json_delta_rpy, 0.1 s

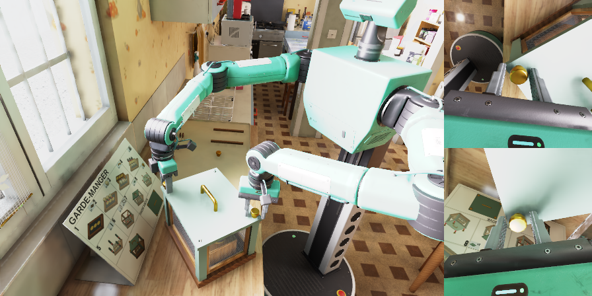R 745 -69 215, -1 0 -100, -6 100 0, 39. L 536 155 213, 1 0 -100, 82 -57 0, 39. Base. Camera 896 623 837, -37 -74 -56, -90 43 4

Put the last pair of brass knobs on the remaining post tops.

{"right": {"position": {"x": 0.2, "y": 0.0, "z": 3.8}}, "left": {"position": {"x": 0.2, "y": 0.0, "z": 3.9}}}
